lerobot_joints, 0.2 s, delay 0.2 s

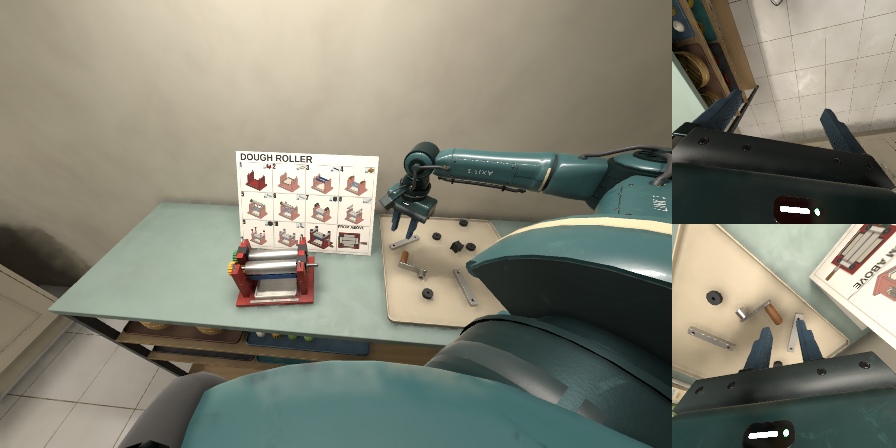R joints 70 83 -81 109 -96 81 -80, 380 -423 128, 0 0 -100, 96 27 0, 34. L joints 97 102 -84 129 -83 101 -123, 275 419 253, 0 0 -100, -50 87 0, 110. Torso joints 449. Base. Head -31 43. Camera 100 -43 562, 62 -38 -69, -52 -86 0
{"right_j1.pos": 70.0, "right_j2.pos": 82.9, "right_j3.pos": -80.9, "right_j4.pos": 108.6, "right_j5.pos": -96.0, "right_j6.pos": 80.5, "right_j7.pos": -80.0, "right_grip.pos": 31, "left_j1.pos": 97.4, "left_j2.pos": 102.4, "left_j3.pos": -84.1, "left_j4.pos": 128.8, "left_j5.pos": -82.9, "left_j6.pos": 100.9, "left_j7.pos": -122.8, "left_grip.pos": 100, "t1.pos": 449.4, "forward.pos": 0.0, "left.pos": 0.0, "turn_left.pos": 0.0, "pan.pos": -31.1, "tilt.pos": 43.3}

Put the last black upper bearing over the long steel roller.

{"right_j1.pos": 64.5, "right_j2.pos": 93.1, "right_j3.pos": -82.6, "right_j4.pos": 99.6, "right_j5.pos": -91.7, "right_j6.pos": 71.8, "right_j7.pos": -87.3, "right_grip.pos": 31, "left_j1.pos": 97.3, "left_j2.pos": 102.3, "left_j3.pos": -84.1, "left_j4.pos": 128.8, "left_j5.pos": -82.9, "left_j6.pos": 100.9, "left_j7.pos": -122.8, "left_grip.pos": 100, "t1.pos": 449.4, "forward.pos": 0.1, "left.pos": 0.0, "turn_left.pos": 0.0, "pan.pos": -31.0, "tilt.pos": 43.3}
